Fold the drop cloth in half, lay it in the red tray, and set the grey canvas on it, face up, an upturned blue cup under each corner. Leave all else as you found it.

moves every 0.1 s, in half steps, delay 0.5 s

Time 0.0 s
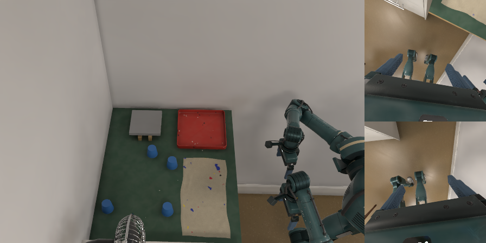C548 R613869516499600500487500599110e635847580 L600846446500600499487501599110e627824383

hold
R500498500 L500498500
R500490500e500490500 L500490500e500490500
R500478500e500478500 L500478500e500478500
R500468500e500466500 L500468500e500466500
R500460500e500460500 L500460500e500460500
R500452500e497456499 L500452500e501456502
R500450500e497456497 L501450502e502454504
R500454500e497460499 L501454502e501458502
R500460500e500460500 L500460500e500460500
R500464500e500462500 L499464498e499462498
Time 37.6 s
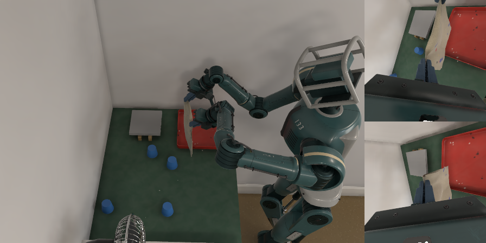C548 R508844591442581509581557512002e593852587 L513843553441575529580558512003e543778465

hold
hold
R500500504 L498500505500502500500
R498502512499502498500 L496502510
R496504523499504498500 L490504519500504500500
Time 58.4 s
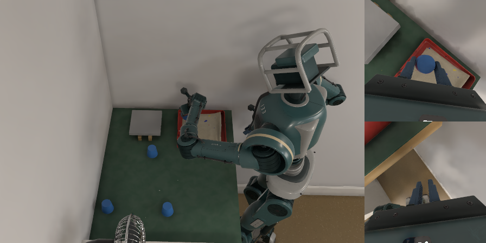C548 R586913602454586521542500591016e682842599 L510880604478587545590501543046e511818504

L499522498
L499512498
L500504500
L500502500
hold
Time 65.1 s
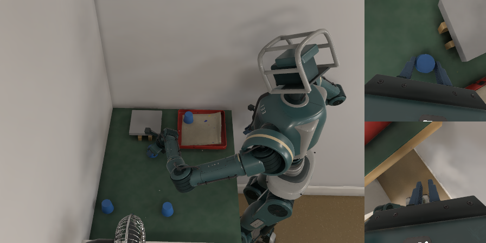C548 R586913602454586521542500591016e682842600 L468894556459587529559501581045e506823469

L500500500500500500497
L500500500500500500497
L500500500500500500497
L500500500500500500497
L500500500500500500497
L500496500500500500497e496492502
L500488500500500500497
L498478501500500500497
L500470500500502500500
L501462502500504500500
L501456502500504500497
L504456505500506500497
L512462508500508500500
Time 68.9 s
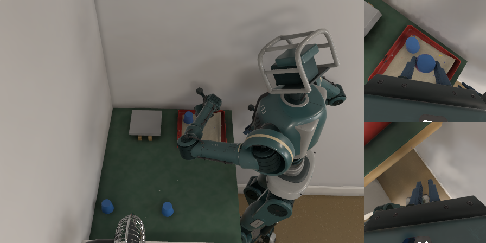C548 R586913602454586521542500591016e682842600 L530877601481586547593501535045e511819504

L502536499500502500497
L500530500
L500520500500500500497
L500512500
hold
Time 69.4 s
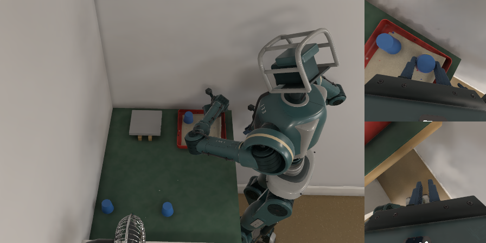C548 R586913602454586521542500591016e682842599 L540887608484586548595501530045e519824513

L500502500
hold
hold
hold
L500500500500500500517
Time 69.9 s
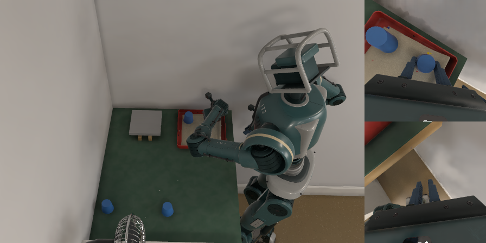C548 R586913602454586521542500591016e682842599 L540893608484586548596501529045e520828513

hold
hold
hold
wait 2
L500492500
L502484499
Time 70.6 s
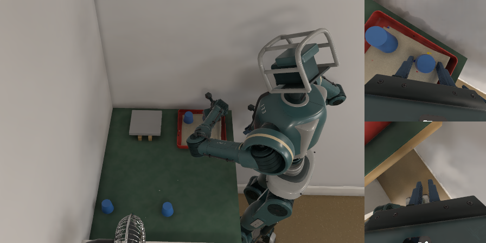C548 R586913602454586521542500591016e682842599 L540893608484586548596501529062e520828513

L502476499
L499470498
L498462496e485476500
L500460494
L500464489500496500500
L497468482500494500505
L488472466500490500500
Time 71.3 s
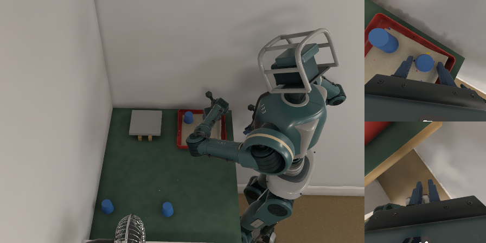C548 R586913602454586521542500591016e682842599 L540890607484586548596501529062e520827513

L478476451497486499503
L469478435497484499500
L462480423499484498500e465486434
L461486419499484498500
L463494420499484498500
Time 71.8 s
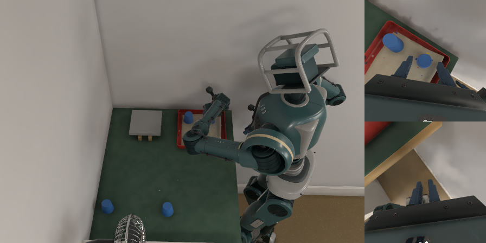C548 R586913602454586521542500591016e682842600 L540880605483586548595501532062e516822511

L467496425497484499500
L470498426497482499503
L471500428497482499500e487494436
L473502427499484498500
L472500425497482499500
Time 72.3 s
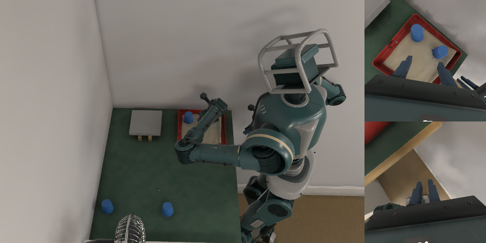C548 R586913602454586521542500591016e682842600 L531874587478587544590500544065e508819496

L472500425497482499500
L473500427497484499500e501488433
L474500424499482498505
L474500426500482500500
L474502426498482501500
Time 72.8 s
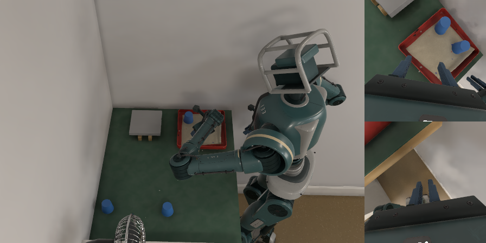C548 R586913602454586521542500591016e682842600 L523874567472588539582500558068e504818478

L474500426497482499500
L474500424499482498500e516480429
L474500424499484498500
L474500424497484499500
L472500425497482499500
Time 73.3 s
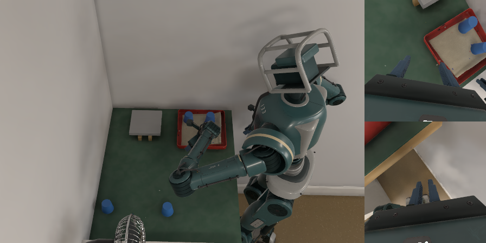C548 R586913602454586521542500591016e682842599 L516874547467588534571499570073e505816459

L473502427499482498500
L473502427499482498500
L474500426497482499504
L474498426497482499500
L475498428497484499500
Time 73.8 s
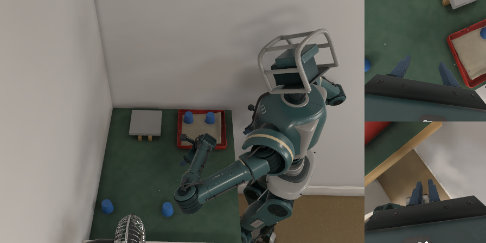C548 R586913602454586521542500591016e682842600 L509873527463589527559500581073e510812439

L474500431500484500500
L473504429500484500500
L471514423497488499500
L470524420497490499500
L473534427500490500503
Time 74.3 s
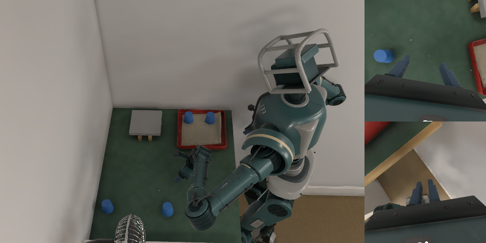C548 R586913602454586521542500591016e682842600 L502873507461590519545500589077e520807422

L475538439500492500500
L481540458500492500497
L485538478500494500500
L491538493
L493538499
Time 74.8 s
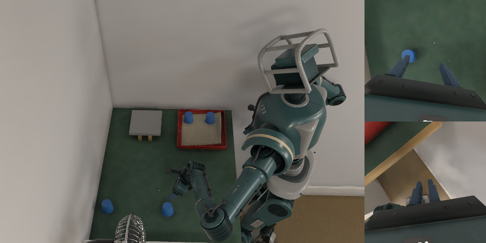C548 R586913602454586521542500591016e682842600 L494876487459590513533501594077e533800410

L494534502
L496530502
L498524501500500500503e486506512
L499516503
L497508503500500500497
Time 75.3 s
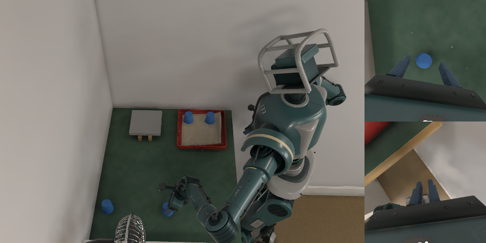C548 R586913602454586521542500591016e682842600 L489886478459590511528501596074e535800408

hold
L502500499500500500497
hold
L500500500
hold
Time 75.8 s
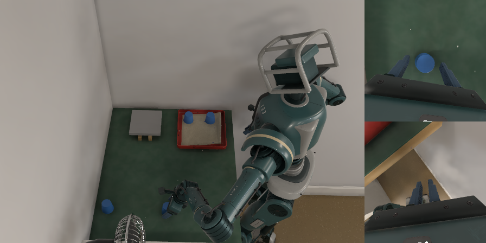C548 R586913602454586521542500591016e682842600 L488894478459590511528501596077e532803411

hold
L500500500500500500503
hold
L500500500500500500497
hold
L500500500500500500497
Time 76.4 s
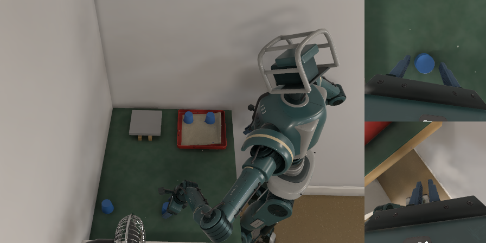C548 R586913602454586521542500591016e682842600 L488894478459590511528501596074e532803411

hold
L500500500500500500497
hold
L500500500500500500497
hold
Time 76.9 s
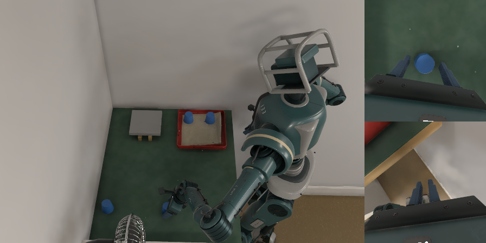C548 R586913602454586521542500591016e682842600 L488894478459590511528501596072e532803411

L500500500500500500497
hold
L500500500500500500497
hold
L500500500500500500497
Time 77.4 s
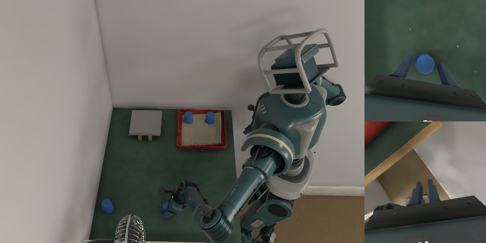C548 R586913602454586521542500591016e682842600 L488894478459590511528501596066e532803411

hold
L500500500500500500497
hold
L500500500500500500497
hold
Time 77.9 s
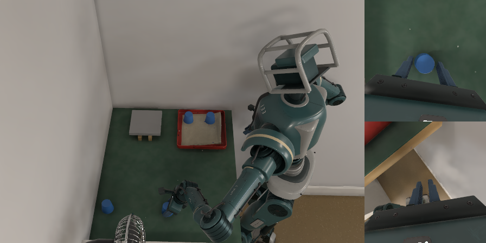C548 R586913602454586521542500591016e682842600 L488894478459590511528501596057e532803411

L500500500500500500497
hold
L500500500500500500497
hold
L500500500500500500497
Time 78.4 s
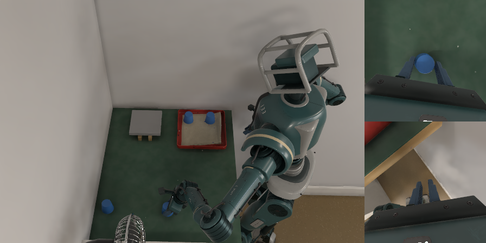C548 R586913602454586521542500591016e682842600 L488894478459590511528501596051e532803411

hold
L500500500500500500497
L500500500500500500497
L500500500500500500497
L500500500500500500497
L500500500500500500497
L500498500500500500497
L500494500500500500497
L500488500500500500497
L500480500500502500500
L500472500
L500466500500504500500
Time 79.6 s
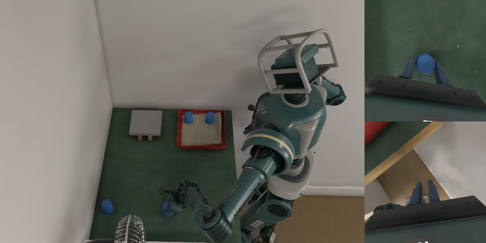C548 R586913602454586521542500591016e682842600 L488894478459590511528501596045e532803411

L499462503500504500500
L500466504500506500500
L502470510500508500500
L505474524500510500500
L509476544500512500500
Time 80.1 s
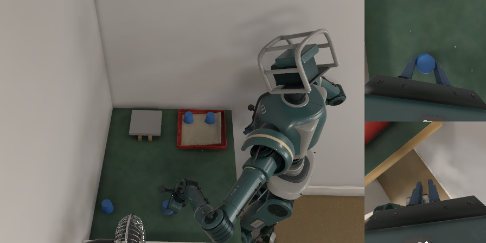C548 R586913602454586521542500591016e682842600 L488890478459590512528501596045e533802410

L513478564500512500500
L515480574500512500497
L516488576500512500497
L515494574500512500497
L515498569500514500497
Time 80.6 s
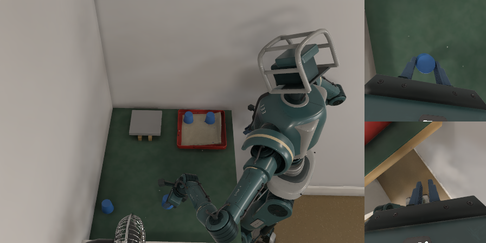C548 R586913602454586521542500591016e682842600 L489881481460590514535501594045e535799408

L515500563500514500497e462514544
L515500563500514500497
L514500566500514500497
L513500564500514500497
L515500563500516500497
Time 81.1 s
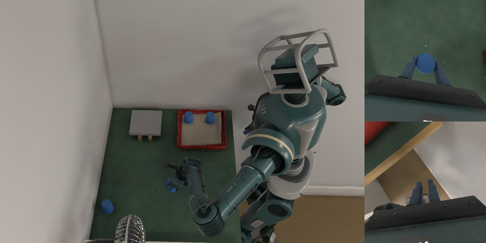C548 R586913602454586521542500591016e682842600 L493877499462590519545501589045e525804417

L515500563500516500497
L513500564502514499497e472508554
L513500564502514499497
L513500564500514500497
L513500564500514500497
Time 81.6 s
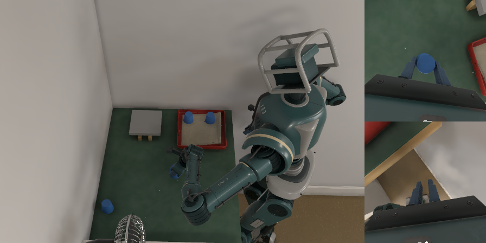C548 R586913602454586521542500591016e682842599 L497877517464590523556501583045e515809430

L514500566500516500497
L516502565500514500500
L515502563501514502497e485504560
L515502563501514502497
L514500561500514500497
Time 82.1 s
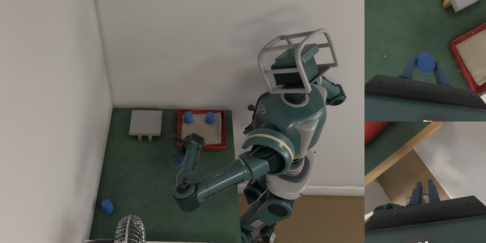C548 R586913602454586521542500591016e682842599 L500877533468591528567501574045e508812444

L514500561500516500497
L514504561502516499500
L514506561502512499497
L515508563500510500497
L516514565500510500497e505506565
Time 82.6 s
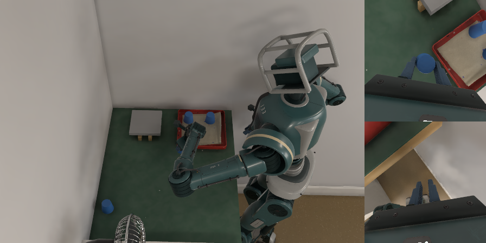C548 R586913602454586521542500591016e682842599 L504878551471590532576501564045e504814460

L516522565500510500497
L510528552500508500497
L508530536500506500497
L502530516
L502530504503502501500
